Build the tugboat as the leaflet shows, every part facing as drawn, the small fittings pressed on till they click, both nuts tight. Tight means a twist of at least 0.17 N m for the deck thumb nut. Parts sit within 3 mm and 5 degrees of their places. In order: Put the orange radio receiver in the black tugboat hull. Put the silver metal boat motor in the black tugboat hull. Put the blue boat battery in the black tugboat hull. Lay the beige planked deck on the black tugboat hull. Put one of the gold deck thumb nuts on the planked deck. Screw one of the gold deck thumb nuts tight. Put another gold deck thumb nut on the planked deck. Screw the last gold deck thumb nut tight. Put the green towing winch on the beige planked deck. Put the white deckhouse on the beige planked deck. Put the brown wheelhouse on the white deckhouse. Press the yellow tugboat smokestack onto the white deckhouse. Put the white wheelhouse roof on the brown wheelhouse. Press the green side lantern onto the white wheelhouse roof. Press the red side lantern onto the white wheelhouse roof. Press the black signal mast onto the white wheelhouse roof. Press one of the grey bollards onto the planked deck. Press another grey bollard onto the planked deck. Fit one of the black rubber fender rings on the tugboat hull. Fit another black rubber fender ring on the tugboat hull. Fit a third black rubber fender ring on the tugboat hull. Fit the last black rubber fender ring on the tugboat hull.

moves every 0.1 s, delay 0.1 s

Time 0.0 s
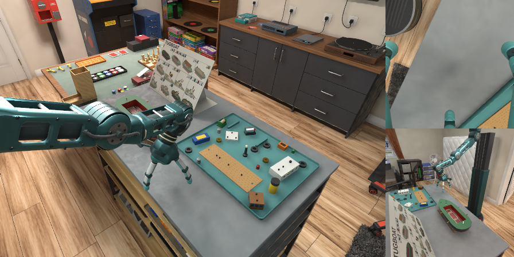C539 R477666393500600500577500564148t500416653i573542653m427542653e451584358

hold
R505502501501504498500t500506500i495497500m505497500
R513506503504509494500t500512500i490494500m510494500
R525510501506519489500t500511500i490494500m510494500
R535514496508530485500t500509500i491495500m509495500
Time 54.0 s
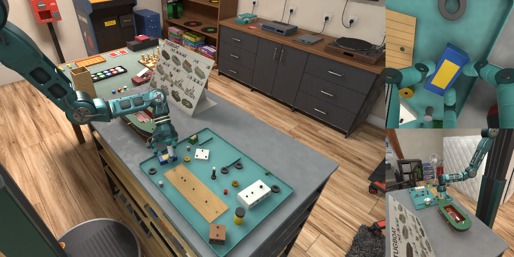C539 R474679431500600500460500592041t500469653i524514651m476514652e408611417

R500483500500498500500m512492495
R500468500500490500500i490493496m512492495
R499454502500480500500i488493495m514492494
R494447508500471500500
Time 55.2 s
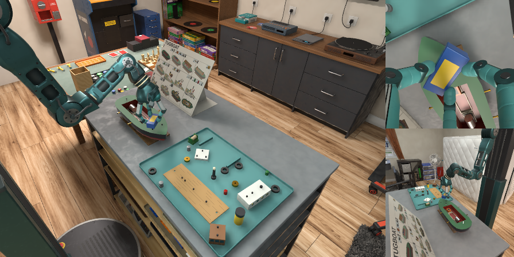C539 R455651460500600499402501519040t500468653i523513651m477513652e395614418

R466501554501470501500
R466503553501470500500
R468508551500469500500
R477524536500469501500
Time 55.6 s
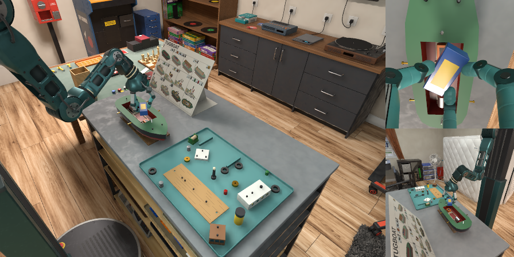C539 R441651483501600499403501476040t500468653i523513651m477513652e392613424

R488537520501472501500
R495536506501481501500
R499524501502489500500
R501512499
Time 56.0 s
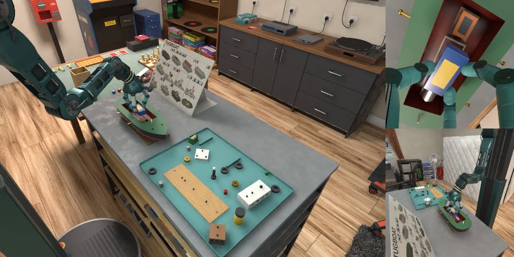C539 R435663493500600499419499441040t500468653i523513651m477513652e391613425

hold
hold
hold
R499502500501500500500
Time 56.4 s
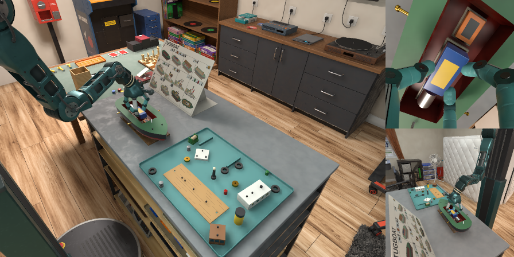C539 R435666493501600500421500438040t500468653i523513651m477513652e391613423

R499503499502500499500
R499505499502500499500
R499505499502500499500
R499506500
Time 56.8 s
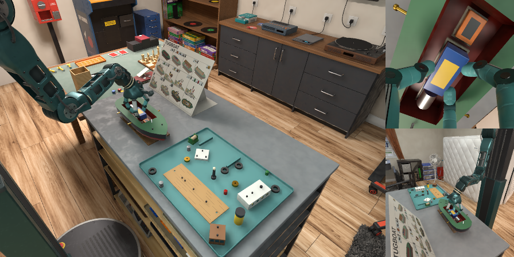C539 R435668493501600502421502438040t500468653i523513651m477513652e390614422

R499506500
hold
hold
hold
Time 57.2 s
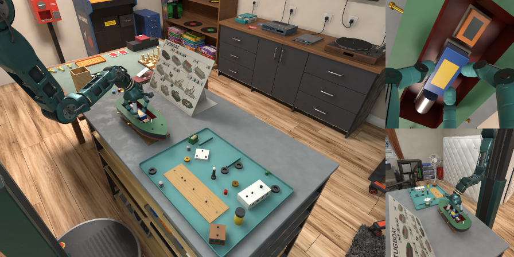C539 R435670493502600503422503438040t500468653i523513651m477513651e390614422

R499501499t500508498i495497498m507496498
Rt500501500i500500501m500500501
Rt500499500i501501500m499500500
Rt500499500i502501500m499501500
Rt500499499m498501499
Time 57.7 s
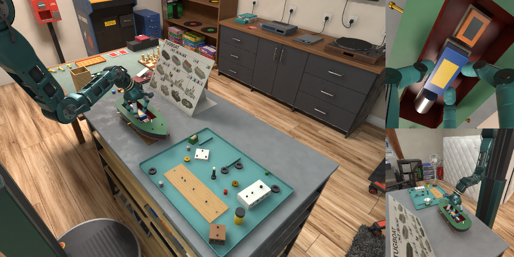C539 R435670493502600503422503438042t500466654i523513651m476514652e390614422

Ri502501500
Ri503502500
Rm498501500
R499497499
